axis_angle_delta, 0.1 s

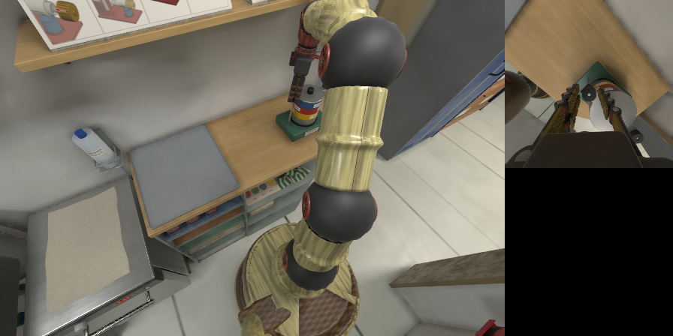R 580 -322 224, 5 0 -100, 74 -67 4, 40. Base. Camera 39 156 775, 47 -24 -85, -46 -89 0

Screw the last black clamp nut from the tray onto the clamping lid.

position: 0.0 0.0 0.0; gripper: 0.1
